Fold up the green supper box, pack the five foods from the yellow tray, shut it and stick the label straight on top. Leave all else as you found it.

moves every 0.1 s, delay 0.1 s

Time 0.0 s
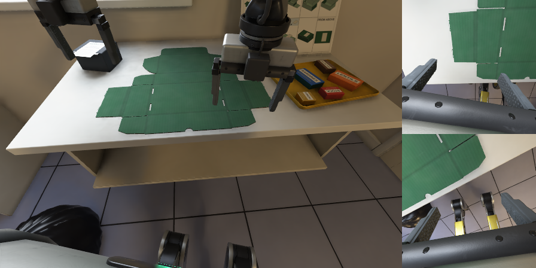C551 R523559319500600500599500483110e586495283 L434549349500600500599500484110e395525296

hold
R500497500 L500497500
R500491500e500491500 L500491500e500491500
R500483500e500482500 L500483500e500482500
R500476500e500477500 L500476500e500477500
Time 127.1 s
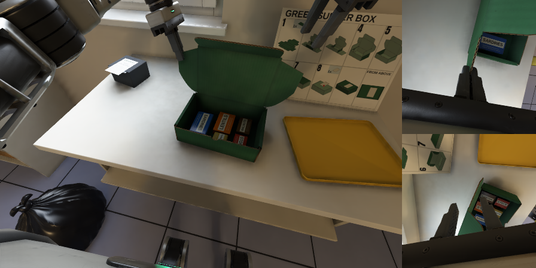C551 R563539348492598519509519402039e602502277 L486560373531594484471494404002e442522316

R513527501487527524500
R504531501490519517500
R494534501492510510500
R489532502494504504500
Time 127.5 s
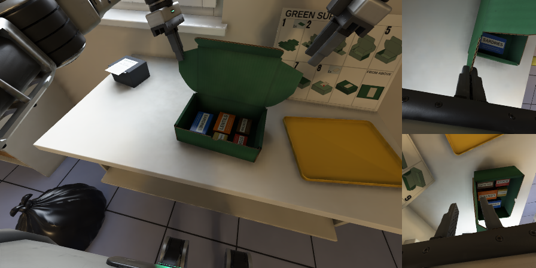C551 R566552349468594508473499404039e606512277 L486560373531594484471494404002e442522316

R491525502496501502500
R494514501
hold
R500500500
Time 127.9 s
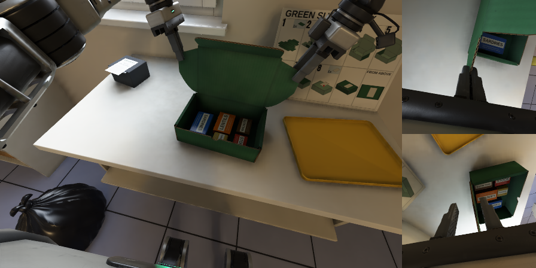C551 R563561349465594504471493405039e605515279 L486560373531594484471494404002e442522316

hold
R500499499500500500460
R499499496500502500500 L500501500500502500500
R498500492500505499500 L500501500500503500500
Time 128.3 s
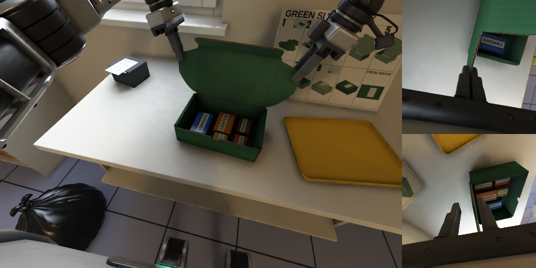C551 R563560349465594504470493405003e605515278 L486560373531594484470494405002e443522316

R498500491500512499500 L499501497500495501500e487499499
R497500490499519498500 L498501492500484502500
R495500489499526498500 L497501488500475502500
R493500488499530498500e509487486 L498500486500469503500
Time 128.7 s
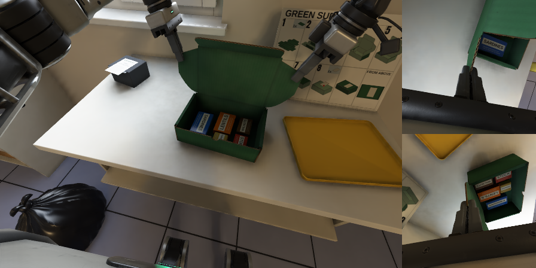C551 R561560345469594513446494416001e610513273 L486560371532594491489494401002e432523315

R491499489498533498500 L500500486500466503500
R489499490498535498500 L501500486500465503500
R488499492498536498500 L503500486500464503500
R487499493498536498500 L505500486500464503500e488492495
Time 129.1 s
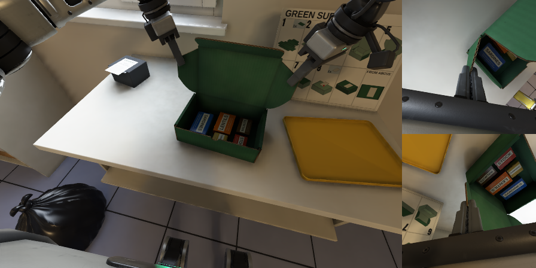C551 R557560341481595525412496452001e611507270 L487560365530595508539496408002e419524311

R486499495498536498500 L507500487499464503500
R485500496498536498500 L508500488499464502500
R484500499498536498500 L510500490500464502500
R484500501498535498500e471482517 L512501492500464502500
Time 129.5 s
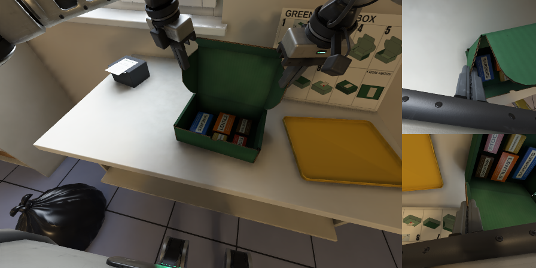C551 R551560339499596529400498503001e604500274 L490560360519596522580498440002e419520311

R486500503498533498500 L513501494500466502500
R487501502500530498500 L512502494502470501500
R489505494508520496500 L505506489509480497500
R490509485517508494500 L497510482517491494500e473503491
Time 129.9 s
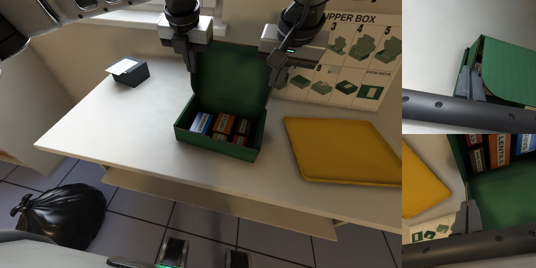C551 R545560339515594530410501543001e593494279 L495560356507594533597501477002e424518312

R491514477523502492500 L491515477523498492500
R491518475525501491500 L489518475525500491500
R491520476525501491500 L491520477525500491500
R492521480524501491500 L493521480523499491500
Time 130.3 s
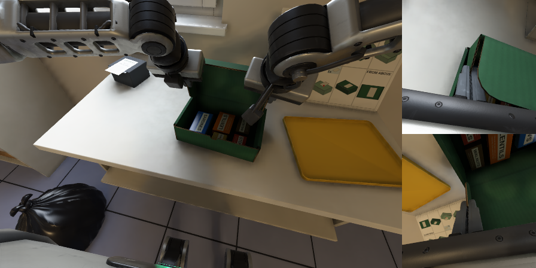C551 R542567329526574562410496543001e588490280 L491567346518574565597496477002e409524307

R494524484523500491500 L495522484523499492500
R496525486523500492500 L496523487523500492500
R497526489522501492500e450534530 L497524490522500492500e496534494
R498525492521501493500e450541525 L497523492521500493500e499532494
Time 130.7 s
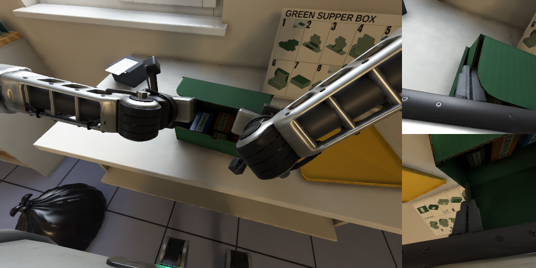C551 R539576323534543584409492541001e568500292 L489577340525543587597491476002e405539303

R499518496514501496500 L498515495513500495500
L500505498504500498500
R500503500
hold
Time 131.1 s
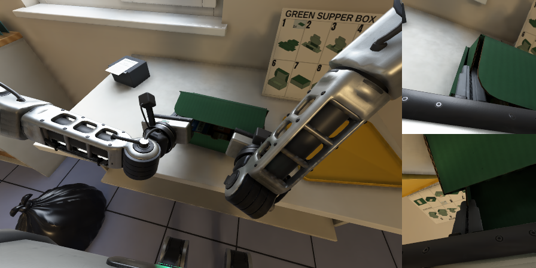C551 R539580322535530589409491540001e560508295 L489581339527530591596490475002e406545302

R500500500500500500500
hold
hold
hold
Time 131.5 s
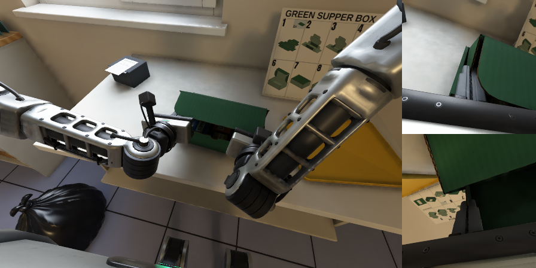C551 R539580322535531588408491539001e560508295 L489581339527531591596490475002e406545302

R500500500500500500500
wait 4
R500500500500500500514
R500500500500500500512
hold
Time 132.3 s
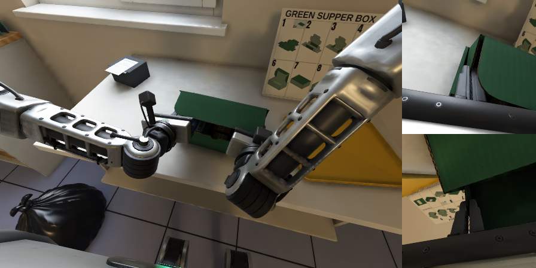C551 R539580322535531588408491539015e560507295 L489581339527531591596490475002e405544302

hold
R498499495495501502500
R495495482484501506500
R500491475475500508500
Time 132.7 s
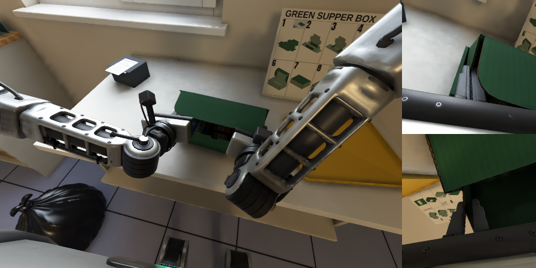C551 R539580320535537586409492541014e564505294 L489581339527531591596490475002e405544302

R513488479470499509500
R521482489471494504500
R518472497477485494500e552462454
R513464502483478485500
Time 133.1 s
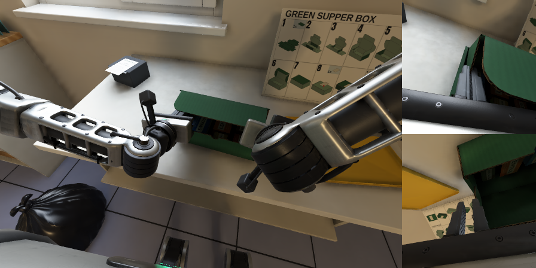C551 R544573313527570566407501537013e589490279 L489581339527531591596490475002e405544302

R509461505488474481500
R507462507490473480500
R505463507491473480500
R499467508491473480500e503484477
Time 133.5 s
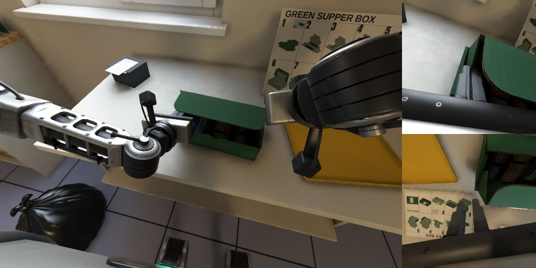C551 R547557315523575562405531498013e597480264 L489581339527531591596490475002e406544302

R491476510491473479500
R482486511491473479500
R473497512491473480500
R467504513491473480500
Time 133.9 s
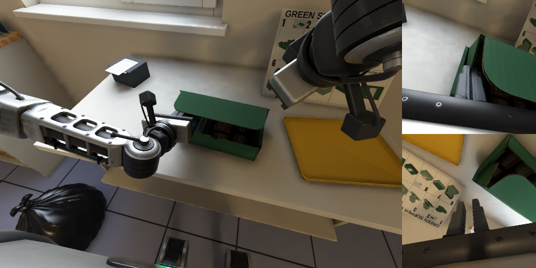C551 R542548319521576561426553458013e591476264 L489581339527531591596491475002e406545302

R465508514491474480500
R467509513492476482500
R473508510493480485500e472501515
R481505507495486490500
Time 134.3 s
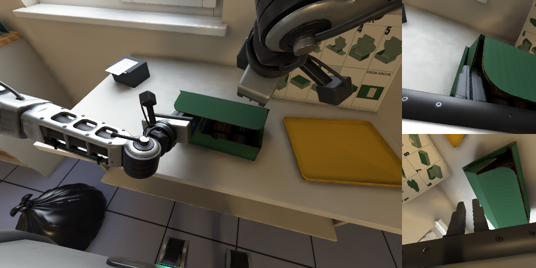C551 R528551324521578559463562430013e577476273 L489581339527531591596491475002e406545302

R491502504498493495500
hold
hold
R500500501500499501540 L500501500500501500514
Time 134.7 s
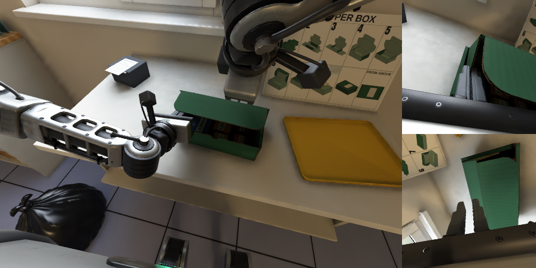C551 R524552326521579558475562426013e574476274 L489581339527531591596491475002e406544302

R499500503500499501540 L499500498498501500512
R499500503500499501540 L495495488489500503500
R499500501500500500512 L489490480479500507500
R500500500500500500500 L482491487473502511500
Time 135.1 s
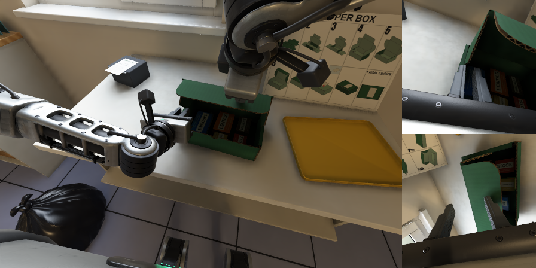C551 R524552327519579558475561425062e575477274 L487579335526542587596491475014e403540301

L477493499472504512500
L483495507478513510500
Re499500500 L494498509486524508500e477478478
L502500510493531506500e482484481
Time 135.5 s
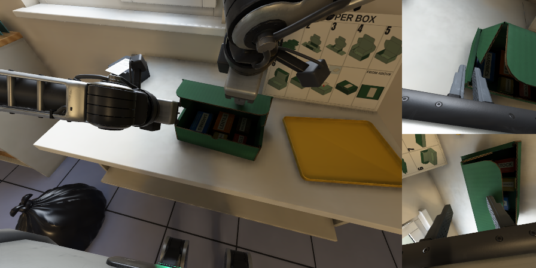C551 R524552327519579558475561425061e575477274 L480577335527572564593496465014e393528294

L506501510497534505500
R500500500 L506502509499535505500
L506502508500535505500
L506502508499534504500
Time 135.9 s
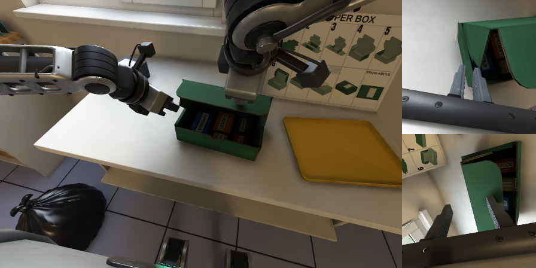C551 R524552327519579558475561425061e575477274 L482578339547578542566500425014e390525290

L505502508499533504500
L504501508499534504500
L504502507499535504500
L504502507499535504500
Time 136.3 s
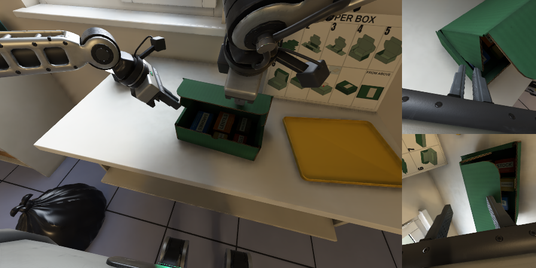C551 R524552327519579558475561425061e575477274 L484578343556581514522501403014e395525296

L504503506500535504500
R499506498 L502511505500530503500
R498514495 L501523504500523503500e522508516
R498521495 L500528502500514502500
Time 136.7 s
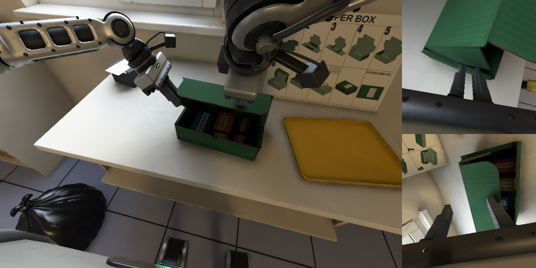C551 R524554326519579558475561425061e574477275 L485582346553584488477500403014e405529304

R499523497 L500525501500506501500
R501522502 L500517501
R503519506
R504517511
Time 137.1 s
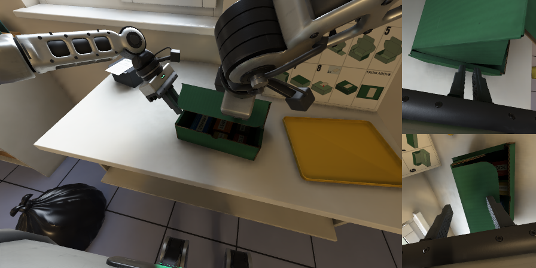C551 R524563326519579558475561425061e572481280 L485588346551584483468500405014e407531306

R504517512
R503518510497500501500
R502520506493500503500
R501522502490500504500e505512507
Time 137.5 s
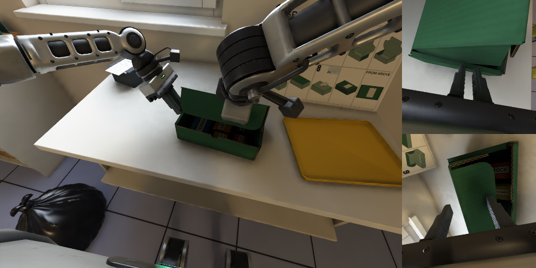C551 R525570329518581556474559423062e573486283 L485588346551584482468500405014e407531306

R500523499489500504500
R499524497490500503500
R498524495492500503500
R498519497495500502500
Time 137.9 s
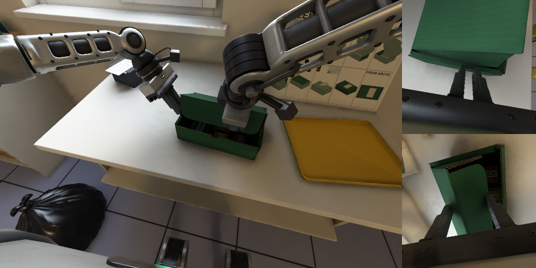C551 R524579328514589543471545416062e575491286 L485588346551584483468500405014e407531306

R499510500
R500504501
hold
R500502501499500500505
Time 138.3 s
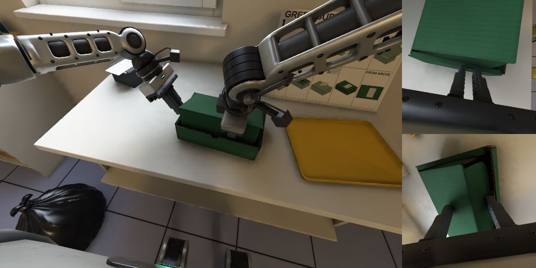C551 R524582327513590541471543415062e574493287 L485588346551584482468500405014e407531306

R499500496
R496498490499502500500
R495500486
R493505485
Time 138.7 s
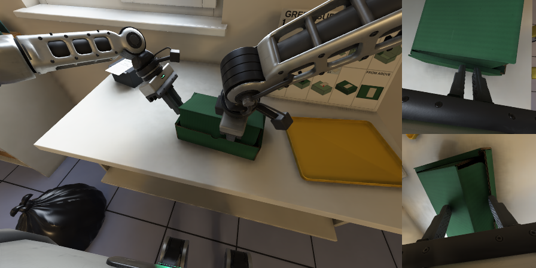C551 R523582323514590540469543415068e573492287 L485588346551584482468500405014e407531305

R494513487
R495520491
R497523494
R498522497e491510507
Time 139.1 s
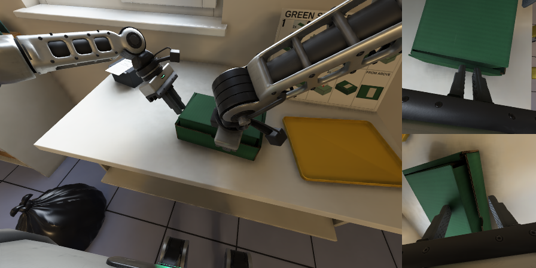C551 R521588319514590540469543415068e570495289 L485588346551584482468500405014e407531305

R499517499
R500510501
R500505501
hold
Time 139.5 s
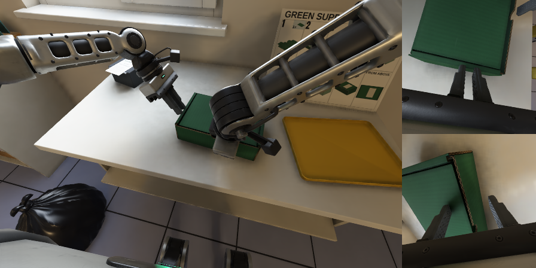C551 R521592319514590541469543415068e568497291 L485588346551584483468500405014e407531306

R500505501
hold
L499509501500500502526
R500495501 L499499502504499502500
R500480501 L498486503508498502500
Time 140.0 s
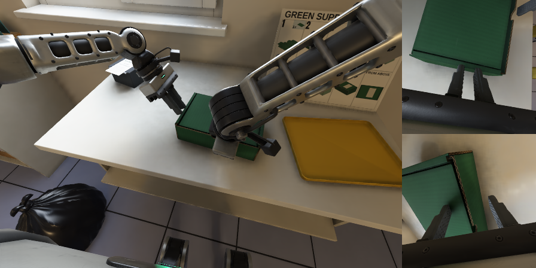C551 R521592318514590540469543415067e568496290 L485588347551585484468501405040e407531305

R505465508497499504500 L487475509514498501500
R512457515495498510500 L472471517519497500500
R521466527492497517500 L456481524521497500500
R528481536489496523500 L446493527520497500500
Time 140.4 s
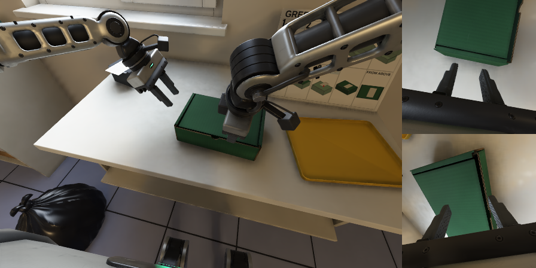C551 R525576325501594534466532412067e585492283 L474578353550586508472525407040e396527297

R531492539488496525500e538521489 L442500529519497500500e471500470
R528493536490496523500e539539490 L442500530520497500500e475500471
R522491530493496519500e530544496 L442497529520497500500
R520496522493497515500e517534499 L443498528519497501500
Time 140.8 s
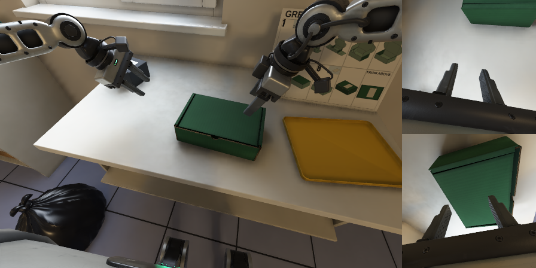C551 R537573340468593518465506407067e603507278 L450578365549580534475550417040e385528285

R510496514496498510500e505514501 L443497528520497501500
R503499505 L442497528520497500500
L443495528520498500500
L444494528520498500500
